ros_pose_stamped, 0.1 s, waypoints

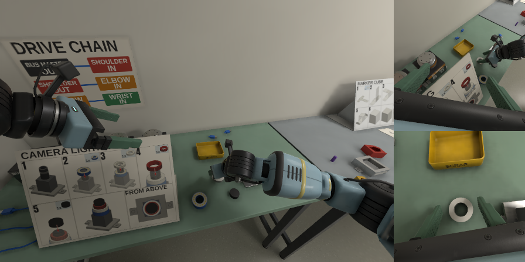R 545 -111 46, 55 14 -83, 26 -97 1, 69. L 456 167 336, 59 -51 -63, -73 -67 -14, 110. Base. Camera 163 -3 547, 80 -3 -60, -4 -100 0
right_pose: {position: {x: 0.5452, y: -0.1113, z: 0.0462}, orientation: {x: -0.947, y: -0.126, z: -0.293, w: 0.033}}
right_gripper: {position: 0.0689}
left_pose: {position: {x: 0.4565, y: 0.1674, z: 0.3356}, orientation: {x: 0.813, y: -0.391, z: 0.417, w: 0.114}}
left_gripper: {position: 0.1100}
base: {forward: 0.0000, left: 0.0000, turn_left: 0.000}

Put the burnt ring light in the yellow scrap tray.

right_pose: {position: {x: 0.5448, y: -0.1288, z: 0.1115}, orientation: {x: -0.947, y: -0.093, z: -0.306, w: 0.025}}
right_gripper: {position: 0.0779}
left_pose: {position: {x: 0.4564, y: 0.1675, z: 0.3356}, orientation: {x: 0.814, y: -0.390, z: 0.416, w: 0.114}}
base: {forward: 0.0001, left: 0.0000, turn_left: 0.000}
